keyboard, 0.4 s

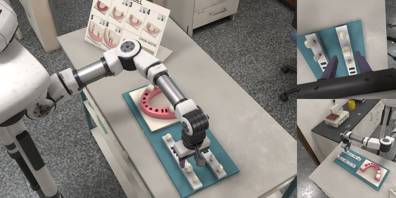R 127 1034 609, 0 100 0, -90 0 -43, 47. Base. Camera 1121, -1 76 65, 100 1 0

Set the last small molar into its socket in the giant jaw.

> f17 s1
